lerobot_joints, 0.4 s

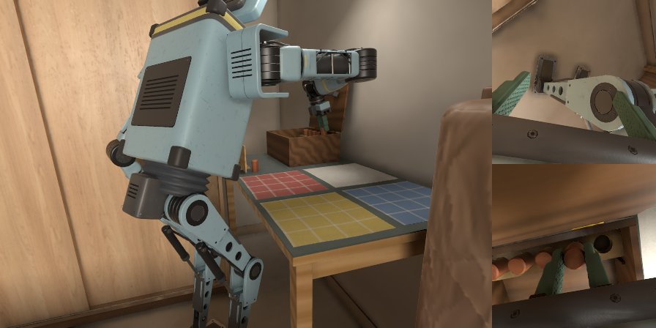R joints 114 34 -95 95 -107 86 -82, 573 -190 922, 23 -16 -96, -57 -82 0, 26. L joints -17 13 -4 83 -120 34 -28, 93 234 463, 24 -43 -87, 9 -88 46, 110. Torso joints 425. Base. Camera -558 -711 1073, 72 65 -24, 66 -75 -6
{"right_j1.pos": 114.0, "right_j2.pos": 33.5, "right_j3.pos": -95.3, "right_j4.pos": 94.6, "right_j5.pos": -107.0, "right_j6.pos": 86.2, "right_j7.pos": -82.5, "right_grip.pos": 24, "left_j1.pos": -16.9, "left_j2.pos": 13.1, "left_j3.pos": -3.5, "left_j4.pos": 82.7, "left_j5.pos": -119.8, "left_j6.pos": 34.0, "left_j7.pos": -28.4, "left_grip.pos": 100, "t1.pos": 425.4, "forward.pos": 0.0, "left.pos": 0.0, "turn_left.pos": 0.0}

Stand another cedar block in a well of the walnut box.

{"right_j1.pos": 113.5, "right_j2.pos": 33.5, "right_j3.pos": -95.6, "right_j4.pos": 94.6, "right_j5.pos": -107.5, "right_j6.pos": 85.8, "right_j7.pos": -82.3, "right_grip.pos": 15, "left_j1.pos": -16.9, "left_j2.pos": 13.1, "left_j3.pos": -3.5, "left_j4.pos": 82.6, "left_j5.pos": -119.7, "left_j6.pos": 34.0, "left_j7.pos": -28.4, "left_grip.pos": 100, "t1.pos": 425.4, "forward.pos": -0.1, "left.pos": 0.0, "turn_left.pos": 0.0}
